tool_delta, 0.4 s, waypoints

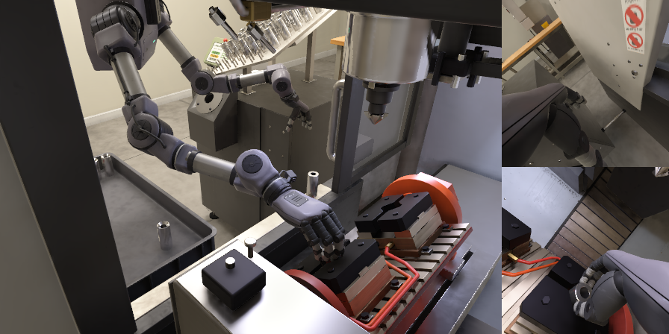R 148 512 552, 37 84 -39, 59 -54 -61, 32, tips 14 23 124, 23 70 126, 5 71 126, -12 64 122, -32 65 110. L 193 637 1422, -7 99 -12, -81 -13 -57, 96, tips 15 12 123, 26 -105 124, 5 -106 125, -16 -106 122, -40 -102 103. Base. Camera 751, 0 50 86, 100 1 0

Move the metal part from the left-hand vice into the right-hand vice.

R499500499500500500503t501498500i500502500m500501500r500502500l500502500 L501500500 B500500500
